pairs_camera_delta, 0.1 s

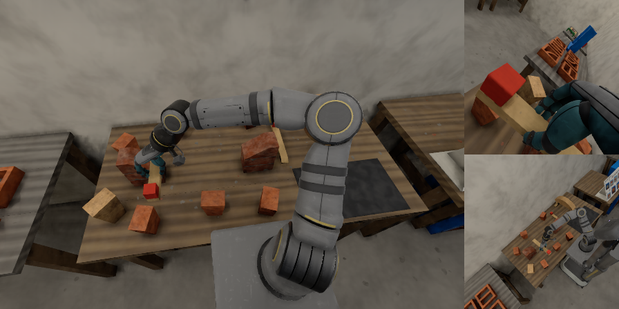R -225 53 592, -1 63 78, -99 10 -9, 26, tips 12 20 104, 18 58 105, 3 59 105. Base. Head -8 55. Camera 773, 0 -57 -82

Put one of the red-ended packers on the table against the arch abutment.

position x=+1 y=+0 z=-1 grip=-15 thumb thumb_x=+4 thumb_y=+32 thumb_z=-13 index index_x=-1 index_y=-22 index_z=-8 middle middle_x=+0 middle_y=-13 middle_z=-4 | base forward=-8 left=-48 turn_left=+0.0
